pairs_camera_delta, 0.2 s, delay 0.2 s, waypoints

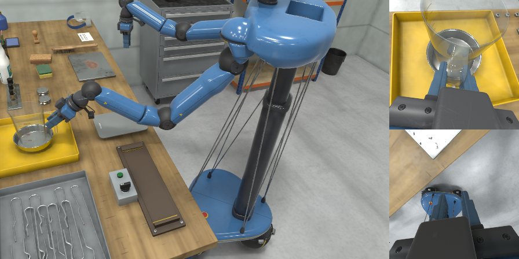R -364 -459 1812, -10 81 58, 6 -58 81, 26. L -569 -30 1330, -81 52 28, -14 -62 77, 26. Camera 1879, 11 -78 -62

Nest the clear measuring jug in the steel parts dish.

R: position x=+1 y=-1 z=+0 rotation rx=-0.3 ry=-0.1 rz=+0.1 | L: position x=-1 y=+7 z=+6 rotation rx=+0.3 ry=+0.1 rz=-0.1 grip=-26
